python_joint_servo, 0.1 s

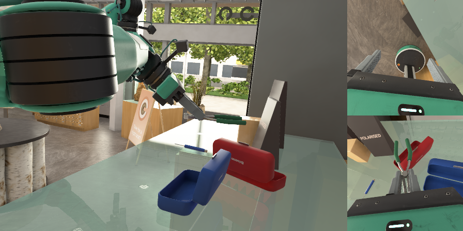R joints 98 33 -90 101 -133 84 91, 734 -148 166, 76 -17 -63, -31 -94 -12, 17. L joints 101 35 -72 84 -83 115 -128, 629 213 251, 0 0 -100, 0 -100 0, 110. Torso joints 679. Camera 416 -753 278, 38 91 -18, 92 -37 8
right.servo_j([1.711, 0.572, -1.574, 1.759, -2.330, 1.470, 1.587])
right.gripper.move(0.017)
left.servo_j([1.764, 0.607, -1.248, 1.459, -1.451, 2.014, -2.235])
left.gripper.move(0.110)
torso.move(0.679)

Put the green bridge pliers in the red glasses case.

right.servo_j([1.704, 0.471, -1.586, 1.596, -2.354, 1.548, 1.669])
right.gripper.move(0.000)
left.servo_j([1.763, 0.608, -1.248, 1.461, -1.451, 2.012, -2.235])
torso.move(0.680)
